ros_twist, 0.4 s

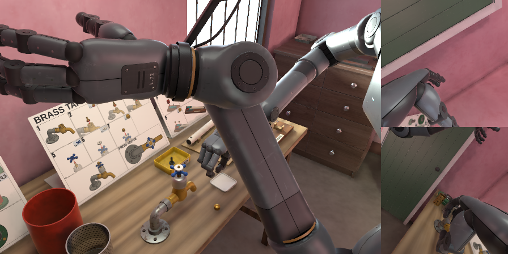R 456 -96 143, 19 31 -93, 48 80 37, 16, tips 17 24 107, 26 68 109, 6 44 75, -13 40 66. L 621 245 625, 93 -33 17, -33 -94 -2, 96, tips 17 13 122, 29 -106 123, 6 -107 125, -18 -107 121. Base. Camera 408 544 721, 14 -82 -55, -98 -17 0

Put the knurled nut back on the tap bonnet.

right_twist: {linear: {x: -0.026, y: -0.008, z: -0.085}, angular: {x: -0.19, y: -0.10, z: 0.67}}
right_gripper: {position: 0.015}
right_thumb: {thumb_x: 0.000, thumb_y: 0.000, thumb_z: 0.002}
right_index: {index_x: 0.000, index_y: 0.005, index_z: 0.002}
right_middle: {middle_x: 0.000, middle_y: 0.000, middle_z: 0.006}
right_ring: {ring_x: 0.000, ring_y: 0.000, ring_z: 0.003}
left_twist: {linear: {x: 0.000, y: 0.000, z: 0.000}, angular: {x: 0.00, y: 0.00, z: 0.00}}
left_gripper: {position: 0.096}
left_thumb: {thumb_x: 0.000, thumb_y: 0.000, thumb_z: 0.000}
left_index: {index_x: 0.000, index_y: 0.000, index_z: 0.000}
left_middle: {middle_x: 0.000, middle_y: 0.000, middle_z: 0.000}
left_ring: {ring_x: 0.000, ring_y: 0.000, ring_z: 0.000}
cmd_vel: {linear: {x: 0.000, y: 0.000}, angular: {z: 0.000}}
